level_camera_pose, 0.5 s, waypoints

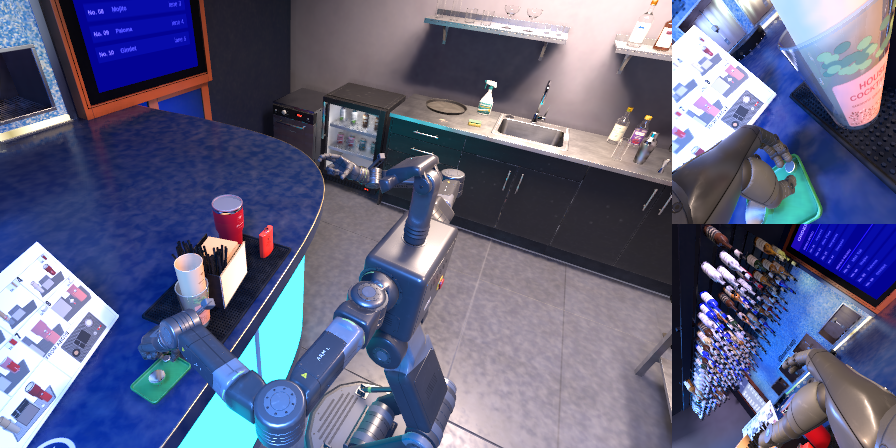R 34 670 1266, -52 -20 -83, -75 -36 56, 93, tips 15 -7 124, 23 100 125, 7 101 126, -10 40 66, -21 39 60. L -379 916 623, 0 100 0, 89 0 -46, 18, tips 16 -32 123, 23 -65 125, 6 -65 124, -10 -40 65, -21 -39 59. Base. Camera 948, 4 59 81, 100 -7 0
R509668567448480417425464556093t500500500i500500500m500500500r500500500l500500500 L405729406500600500589500454018t500500500i500500500m500500500r500500500l500500500 B500500500

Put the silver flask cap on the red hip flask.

Ri500501500r500500499 L406731405500600500588500453029t500507502i500496501m501495501r500500501l500500501
